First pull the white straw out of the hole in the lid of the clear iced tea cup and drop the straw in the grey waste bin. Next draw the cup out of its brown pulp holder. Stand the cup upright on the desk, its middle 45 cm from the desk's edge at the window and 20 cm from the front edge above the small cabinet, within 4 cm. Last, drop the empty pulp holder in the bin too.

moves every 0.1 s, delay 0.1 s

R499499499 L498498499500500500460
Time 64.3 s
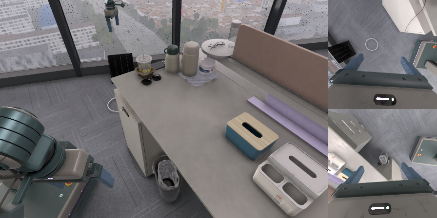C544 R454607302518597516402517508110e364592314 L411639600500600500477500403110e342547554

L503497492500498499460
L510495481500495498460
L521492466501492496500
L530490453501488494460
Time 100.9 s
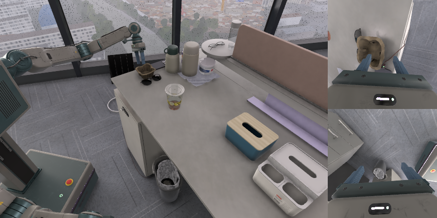C544 R454707302518597516402517508110e365692314 L460675539513590458446542573053e368652543

L502522488
L501518490500498500500
L500512493
hold
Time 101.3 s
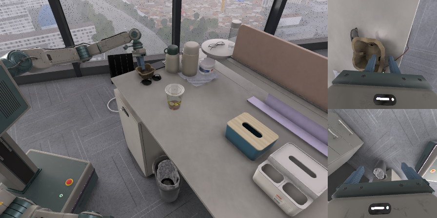C544 R454707302518597516402517508110e365692314 L461682536514590459446542572036e366655543

hold
hold
hold
L499498499500500500464
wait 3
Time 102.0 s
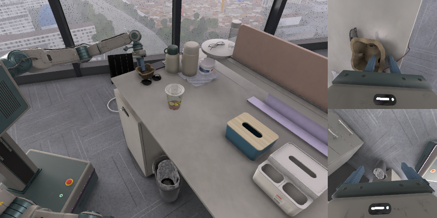C544 R454707302518597516402517508110e365692314 L461684535514590458445542572036e366656543

hold
hold
L499499500501500500500
hold
L499492500
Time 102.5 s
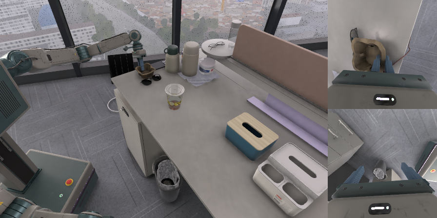C544 R454707302518597516402517508110e365692314 L461683535515590458445543572012e366656543

L499480500
L497465494
L495454485499500500500
L492455470499501501500
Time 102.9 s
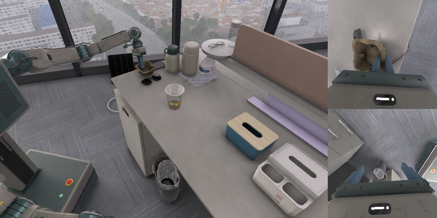C544 R454707302518597516402517508110e365692314 L461677534514590459445542572012e367655543

L488465452498501501500
L486476439497501502500
L483484430496501501500
L481488427496501501500
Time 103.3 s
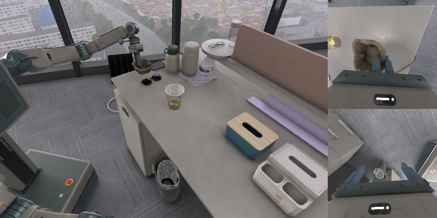C544 R454707302518597516402517508110e365692314 L458667520513590457445542572012e367653544

L480491425496501501500
L480494425496501500500
L480497425496501499500
L479501425
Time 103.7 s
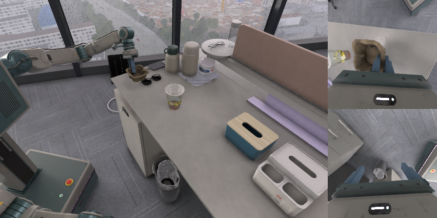C544 R454707302518597516402517508110e365692314 L451665497512588454445544571012e366656543

L478504426497500497500
L477509427498500496500
L477514429498500495500
L477520432499500494500
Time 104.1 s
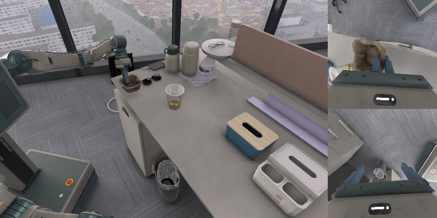C544 R454707302518597516402517508110e365692314 L444667474515587452447548570012e368664538

L478526435500500493500
L479534439502500491500
L480541444504500489500
L483549450506500488500
